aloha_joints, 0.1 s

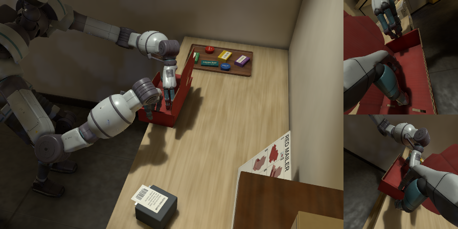R joints 84 33 -31 94 85 -94 -43, 749 -138 898, 1 5 -100, 7 100 5, 36, tips 22 28 153, 29 83 153, 6 86 153. L joints 85 32 -45 96 73 -77 -24, 774 59 822, 2 0 -100, -36 93 -1, 101, tips 20 2 154, 30 -118 155, 5 -120 154. Torso joints 331. Base. Camera 1091 -1297 1979, -16 72 -67, 97 23 2
[1.488, 0.563, -0.791, 1.669, 1.268, -1.338, -0.420, 0.85, 0.020, 0.002, 0.154, 0.030, -0.118, 0.155, 0.005, -0.120, 0.154, 1.470, 0.572, -0.541, 1.645, 1.479, -1.642, -0.744, 0.31, 0.022, 0.028, 0.153, 0.029, 0.083, 0.153, 0.006, 0.086, 0.153, 0.331, 0.000, 0.000, 0.000]

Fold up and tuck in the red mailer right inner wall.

[1.476, 0.557, -0.797, 1.644, 1.274, -1.333, -0.437, 0.86, 0.026, 0.003, 0.154, 0.030, -0.118, 0.155, 0.007, -0.120, 0.155, 1.461, 0.565, -0.574, 1.628, 1.438, -1.638, -0.760, 0.42, 0.022, 0.028, 0.153, 0.030, 0.102, 0.157, 0.006, 0.094, 0.157, 0.330, 0.000, 0.000, 0.000]
